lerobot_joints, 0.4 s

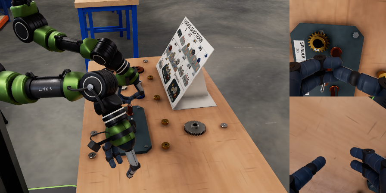R joints 19 -5 104 -24 -67 -142, 454 -394 128, 0 0 -100, -59 81 0, 40, tips 0 -29 145, 12 28 147, -12 28 146. L joints -33 3 87 -26 -55 -139, 492 3 72, 4 0 -100, 100 -1 4, 0, tips 0 3 124, 12 -3 129, -12 -3 129. Torso joints 845. Base. Camera 469 -950 698, 7 84 -53, 99 -10 -2
{"right_j1.pos": 19.1, "right_j2.pos": -4.6, "right_j3.pos": 104.3, "right_j4.pos": -23.6, "right_j5.pos": -67.1, "right_j6.pos": -142.5, "right_grip.pos": 32, "right_thumb_x.pos": 0.0, "right_thumb_y.pos": -28.7, "right_thumb_z.pos": 145.0, "right_index_x.pos": 11.5, "right_index_y.pos": 28.4, "right_index_z.pos": 146.5, "right_middle_x.pos": -11.5, "right_middle_y.pos": 28.0, "right_middle_z.pos": 146.0, "left_j1.pos": -33.2, "left_j2.pos": 2.6, "left_j3.pos": 86.7, "left_j4.pos": -26.4, "left_j5.pos": -54.8, "left_j6.pos": -138.8, "left_grip.pos": 0, "left_thumb_x.pos": 0.0, "left_thumb_y.pos": 2.7, "left_thumb_z.pos": 124.3, "left_index_x.pos": 11.5, "left_index_y.pos": -3.1, "left_index_z.pos": 128.9, "left_middle_x.pos": -11.5, "left_middle_y.pos": -2.9, "left_middle_z.pos": 129.0, "t1.pos": 844.8, "forward.pos": 0.0, "left.pos": 0.0, "turn_left.pos": 0.0}

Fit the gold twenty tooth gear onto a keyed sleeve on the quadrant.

{"right_j1.pos": 19.2, "right_j2.pos": -4.7, "right_j3.pos": 104.7, "right_j4.pos": -23.6, "right_j5.pos": -67.2, "right_j6.pos": -142.6, "right_grip.pos": 32, "right_thumb_x.pos": 0.0, "right_thumb_y.pos": -28.8, "right_thumb_z.pos": 145.0, "right_index_x.pos": 11.5, "right_index_y.pos": 28.7, "right_index_z.pos": 146.5, "right_middle_x.pos": -11.5, "right_middle_y.pos": 27.9, "right_middle_z.pos": 146.1, "left_j1.pos": -34.3, "left_j2.pos": 0.8, "left_j3.pos": 91.8, "left_j4.pos": -28.8, "left_j5.pos": -61.8, "left_j6.pos": -133.3, "left_grip.pos": 29, "left_thumb_x.pos": 0.0, "left_thumb_y.pos": 27.8, "left_thumb_z.pos": 129.3, "left_index_x.pos": 11.5, "left_index_y.pos": -26.3, "left_index_z.pos": 130.2, "left_middle_x.pos": -11.5, "left_middle_y.pos": -26.0, "left_middle_z.pos": 130.3, "t1.pos": 844.7, "forward.pos": 0.0, "left.pos": -0.1, "turn_left.pos": 0.0}
